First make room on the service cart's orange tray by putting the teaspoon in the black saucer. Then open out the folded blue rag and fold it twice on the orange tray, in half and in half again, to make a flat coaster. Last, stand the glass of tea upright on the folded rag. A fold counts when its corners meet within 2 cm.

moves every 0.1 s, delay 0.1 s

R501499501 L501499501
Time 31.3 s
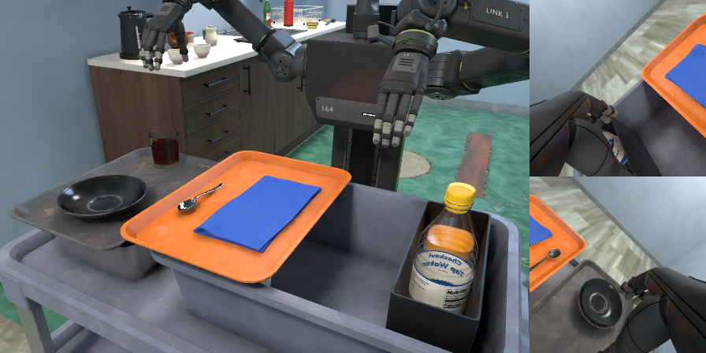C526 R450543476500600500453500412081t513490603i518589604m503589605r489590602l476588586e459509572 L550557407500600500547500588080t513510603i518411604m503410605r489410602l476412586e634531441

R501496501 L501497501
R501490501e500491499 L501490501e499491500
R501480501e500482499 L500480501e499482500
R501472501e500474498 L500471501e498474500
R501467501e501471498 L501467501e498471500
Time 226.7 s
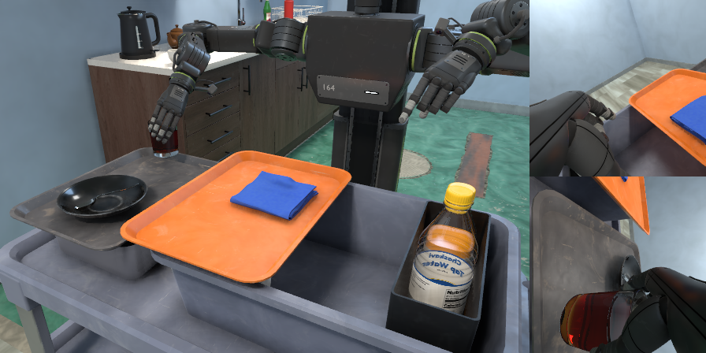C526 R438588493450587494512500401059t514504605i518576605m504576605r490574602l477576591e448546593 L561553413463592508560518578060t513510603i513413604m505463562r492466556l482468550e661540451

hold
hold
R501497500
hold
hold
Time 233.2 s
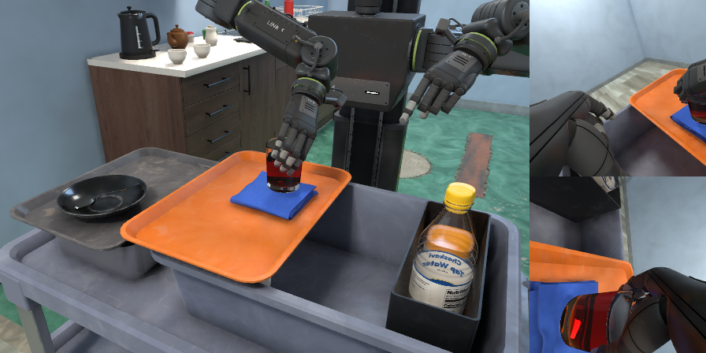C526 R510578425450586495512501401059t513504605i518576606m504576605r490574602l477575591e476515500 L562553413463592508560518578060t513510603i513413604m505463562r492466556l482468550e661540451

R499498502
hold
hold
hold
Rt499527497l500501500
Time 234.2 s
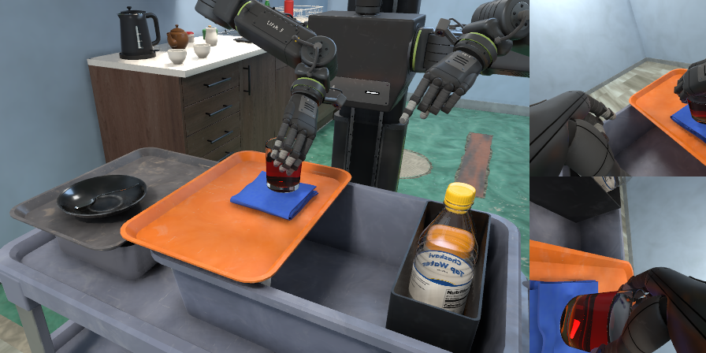C526 R510578425450586495512501401059t513504605i518576606m504576605r490574602l477576591e476515500 L562553413463592508560518578060t513510603i513413604m505463562r492466556l482468550e661540451

hold
hold
hold
hold
hold
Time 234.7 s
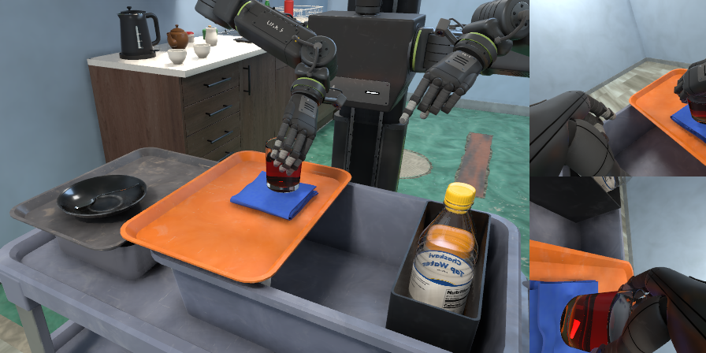C526 R510578425450586495512501401059t513504605i518576606m504576605r490574602l477576591e476515500 L562553413463592508560518578060t513510603i513413604m505463562r492466556l482468550e661540451

hold
hold
hold
hold
hold
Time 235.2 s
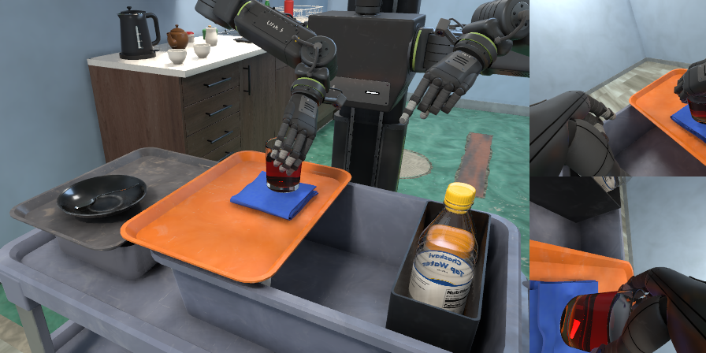C526 R510578425450586495512501401059t513504605i518576606m504576605r490574602l477576591e476515500 L562553413463592508560518578060t513510603i513413604m505463562r492466556l482468550e661540451

hold
hold
hold
hold
hold
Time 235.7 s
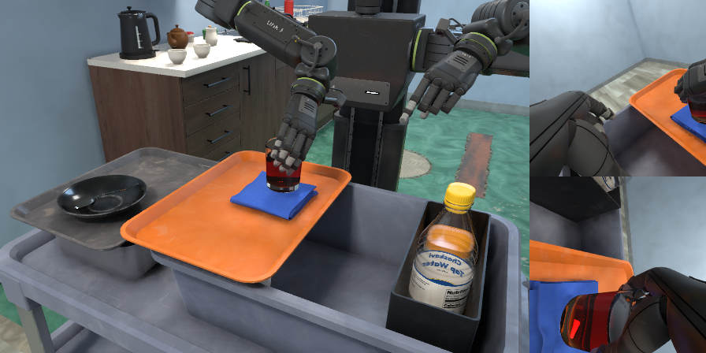C526 R510578425450586495512501401059t513504605i518576606m504576605r490574602l477576591e476515500 L562553413463592508560518578060t513510603i513413604m505463562r492466556l482468550e661540451

hold
hold
Rt500527497m501493499r500497499l501501500
hold
hold
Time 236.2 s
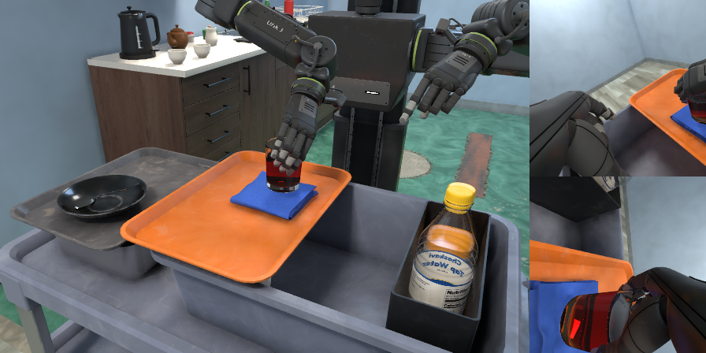C526 R510578425450586495512501401059t513504605i518576606m504576605r490574602l477577591e476515500 L562553413463592508560518578060t513510603i513413604m505463562r492466556l482468550e661540451

Rl500503499
hold
Rt500526497r500496500l499499501
Rl499499501
R500500502
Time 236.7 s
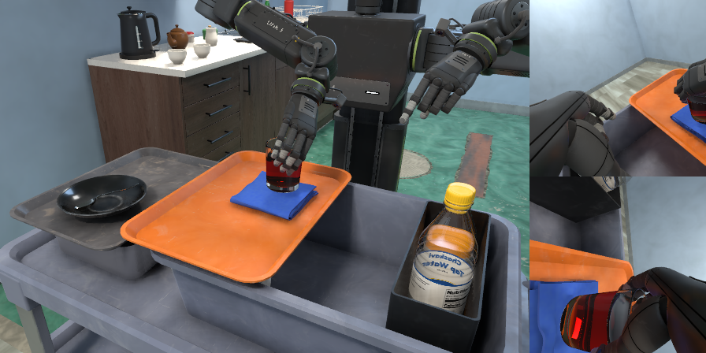C526 R510578425450586495512501401059t513504605i518576606m504576605r490573602l477578591e476515500 L562553413463592508560518578060t513510603i513413604m505463562r492466556l482468550e661540451

R500502502
R500505502i498483499l500498501
R500506502l501499500
R500506502
R500505502
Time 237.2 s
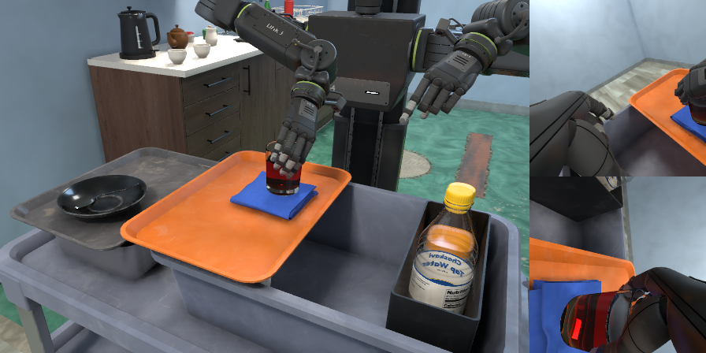C526 R510580425450586495512501401059t514504605i517575606m504576605r490573602l477576591e476516500 L562553413463592508560518578060t513510603i513413604m505463562r492466556l482468550e661540451

R500504502
R500504502
R500504502
R500503502t498527497
R500503501
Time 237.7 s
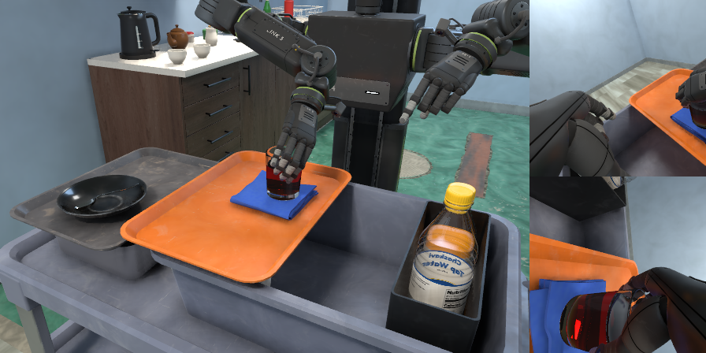C526 R510583425450586495512500401059t514504605i517575606m504576605r490573602l477575592e476517499 L562553413463592508560518578060t513510603i513413604m505463562r492466556l482468550e661540451

R500503501
R500503501
R500503502
R500498502
Rt497527497i500483499
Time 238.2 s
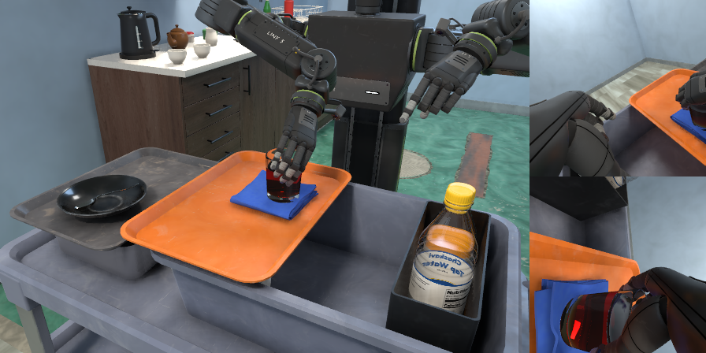C526 R510584425450586495511500401059t513504605i517575606m504576605r490573602l476575592e476518499 L562553413463592508560518578060t513510603i513413604m505463562r492466556l482468550e661540451

hold
hold
hold
hold
hold
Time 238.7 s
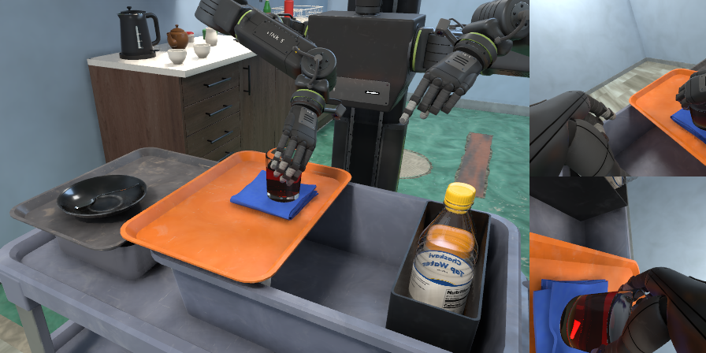C526 R510583425450586495512500401059t513504605i518575606m504576605r490573602l477576591e476518499 L562553413463592508560518578060t513510603i513413604m505463562r492466556l482468550e661540451

hold
hold
Rt499527497i499484499l502502499
hold
hold
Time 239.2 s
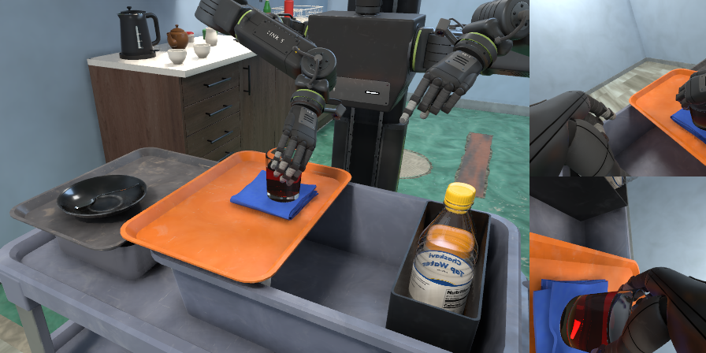C526 R510583425450586495512500401059t513504605i518575606m504576605r490573602l477576591e476518499 L562553413463592508560518578060t513510603i513413604m505463562r492466556l482468550e661540451

hold
hold
hold
hold
hold
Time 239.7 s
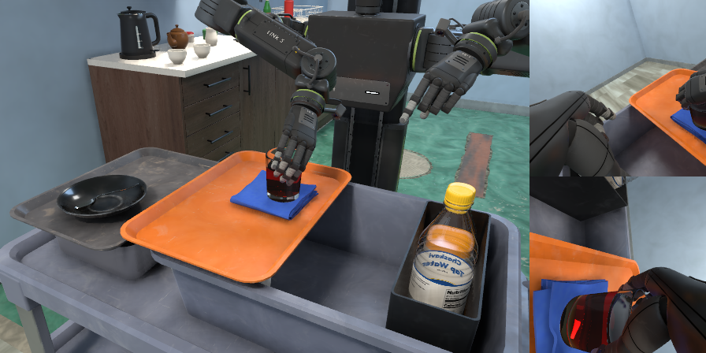C526 R510583425450586495512500401059t513504605i518575606m504576605r490573602l477577591e476518499 L562553413463592508560518578060t513510603i513413604m505463562r492466556l482468550e661540451

hold
Rt500527497l500502499
hold
hold
hold
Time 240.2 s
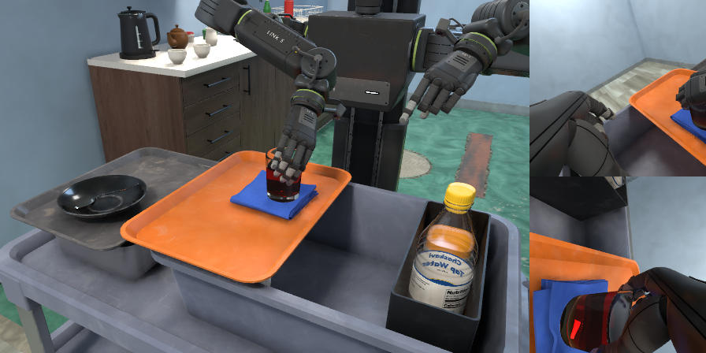C526 R510583425450586495512500401059t513504605i518575606m504576605r490573602l477577591e476518499 L562553413463592508560518578060t513510603i513413604m505463562r492466556l482468550e661540451

hold
hold
hold
hold
hold
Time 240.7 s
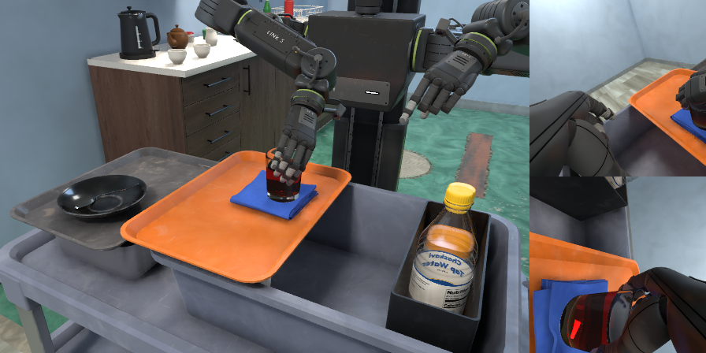C526 R510583425450586495512500401059t513504605i518575606m504576605r490573602l477577591e476518499 L562553413463592508560518578060t513510603i513413604m505463562r492466556l482468550e661540451

hold
hold
hold
hold
hold
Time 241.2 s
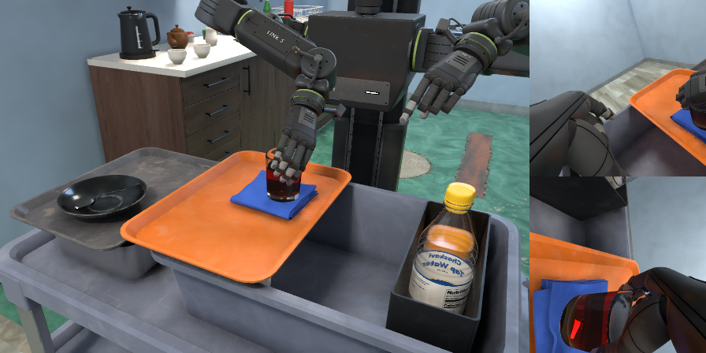C526 R510583425450586495512500401059t513504605i518575606m504576605r490573602l477577591e476518499 L562553413463592508560518578060t513510603i513413604m505463562r492466556l482468550e661540451

hold
hold
hold
hold
hold
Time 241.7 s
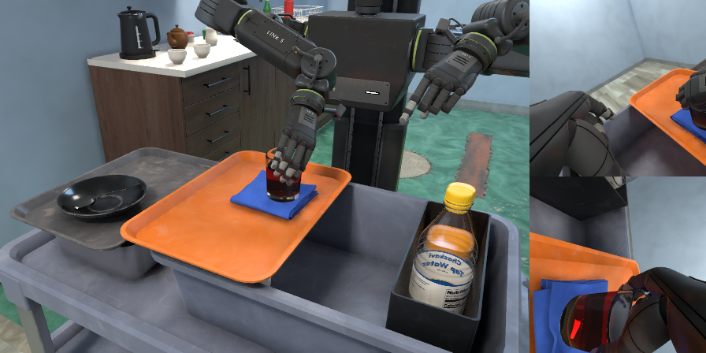C526 R510583425450586495512500401059t513504605i518575606m504576605r490573602l477577591e476518499 L562553413463592508560518578060t513510603i513413604m505463562r492466556l482468550e661540451

hold
hold
R499500501t500518499i499489500m500495500r500498500
Rt500504500i500498500m500499500r500499500l500501500
Rt500499500i500501500m500501500r500501500
